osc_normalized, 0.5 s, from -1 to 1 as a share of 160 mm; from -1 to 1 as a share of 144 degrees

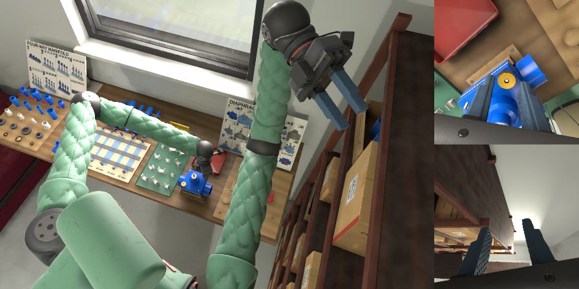R 422 -305 1091, -63 -76 -13, 4 -19 98, 40. L 661 107 132, 0 0 -100, -72 -70 0, 31. Base. Camera 46 -250 1482, 49 23 -84, 44 -90 1

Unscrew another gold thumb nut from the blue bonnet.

[0.001, -0.002, -0.001, 0.000, 0.000, 0.000, 0.26, 0.004, -0.004, -0.089, 0.000, 0.000, 0.000, 0.43, 0.000, 0.000, 0.000]
